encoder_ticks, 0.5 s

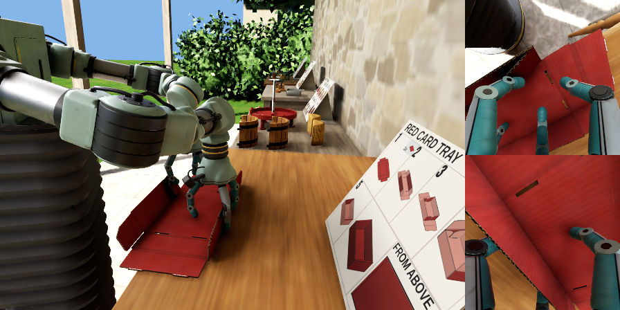R joints 75 35 -88 96 -137 101 111, 517 -175 800, 4 -1 -100, -16 99 -1, 97, tips 0 -56 146, 49 28 147, -49 28 147. L joints 78 9 -89 93 -145 117 113, 467 -9 831, 4 10 -99, 38 92 11, 65, tips 0 41 147, 35 -21 147, -35 -21 147. Torso joints 330. Base. Camera 392 -881 1187, 21 93 -31, 98 -21 1
2896,2445,1049,3138,491,3197,3311,97,0,-56,146,49,28,147,-49,28,147,2931,2147,1035,3110,403,3375,3330,65,0,41,147,35,-21,147,-35,-21,147,330,0,0,2048

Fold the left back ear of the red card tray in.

2888,2448,1042,3150,468,3188,3325,96,0,-56,146,51,26,149,-47,29,147,2995,2166,1041,2892,477,3329,3121,65,0,41,146,35,-21,147,-35,-21,147,330,0,0,2048
